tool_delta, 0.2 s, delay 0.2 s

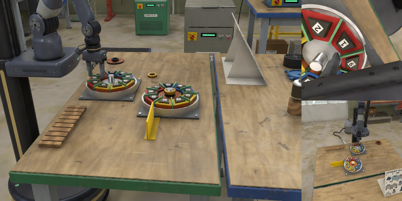R -278 576 1510, 1 100 -1, -89 1 47, 61. Base. Camera 641, -1 43 90, 100 3 0

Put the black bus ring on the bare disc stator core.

R500500490500500500509 B500500500
